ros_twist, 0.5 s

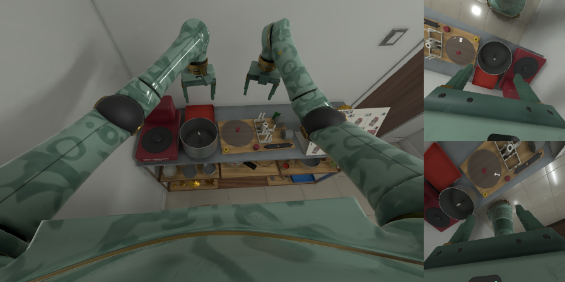R 558 -230 463, 0 0 -100, -36 -93 0, 90. L 540 9 475, -1 0 -100, -11 99 0, 90. Base. Head -4 58. Camera 83 -5 877, 53 -4 -85, -7 -100 0

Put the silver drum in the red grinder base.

right_twist: {linear: {x: 0.058, y: 0.018, z: 0.044}, angular: {x: 0.00, y: 0.01, z: 0.84}}
right_gripper: {position: 0.090}
left_twist: {linear: {x: 0.038, y: -0.003, z: 0.026}, angular: {x: 0.00, y: 0.01, z: 0.03}}
left_gripper: {position: 0.090}
cmd_vel: {linear: {x: 0.000, y: 0.000}, angular: {z: 0.000}}
head: {pan: 0.00, tilt: 0.00}
